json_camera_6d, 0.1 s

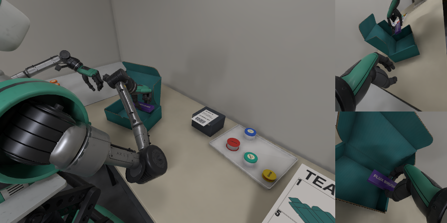R -117 -32 839, 11 78 62, 56 -56 61, 34, tips 15 23 124, 24 72 125, 6 73 125, -11 43 56, -22 42 51. L -407 -132 999, 22 83 52, -96 8 28, 23, tips 15 -28 125, 23 -65 126, 6 -66 126, -10 -40 66, -22 -39 60. Base. Camera 576, -2 -82 -57
{"right": {"position": [-0.117, -0.032, 0.839], "rotation": [-0.819, -0.279, 0.501, 0.563, -0.560, 0.608], "gripper": 0.034, "thumb": [0.015, 0.023, 0.124], "index": [0.024, 0.072, 0.125], "middle": [0.006, 0.073, 0.125], "ring": [-0.011, 0.043, 0.056], "little": [-0.022, 0.042, 0.051]}, "left": {"position": [-0.407, -0.132, 0.999], "rotation": [-0.186, 0.558, -0.808, -0.958, 0.082, 0.276], "gripper": 0.023, "thumb": [0.015, -0.028, 0.125], "index": [0.023, -0.065, 0.126], "middle": [0.006, -0.066, 0.126], "ring": [-0.010, -0.040, 0.066], "little": [-0.022, -0.039, 0.060]}, "base": [0.000, 0.000, 0.000]}

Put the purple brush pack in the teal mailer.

{"right": {"position": [-0.135, -0.036, 0.881], "rotation": [-0.841, -0.287, 0.459, 0.537, -0.547, 0.642], "gripper": 0.019, "thumb": [0.017, 0.044, 0.119], "index": [0.023, 0.061, 0.123], "middle": [0.006, 0.063, 0.122], "ring": [-0.010, 0.043, 0.056], "little": [-0.022, 0.042, 0.051]}, "left": {"position": [-0.407, -0.132, 0.999], "rotation": [-0.186, 0.558, -0.809, -0.957, 0.082, 0.277], "gripper": 0.023, "thumb": [0.015, -0.028, 0.125], "index": [0.023, -0.066, 0.126], "middle": [0.006, -0.066, 0.126], "ring": [-0.010, -0.041, 0.066], "little": [-0.021, -0.039, 0.060]}, "base": [0.000, 0.000, 0.000]}
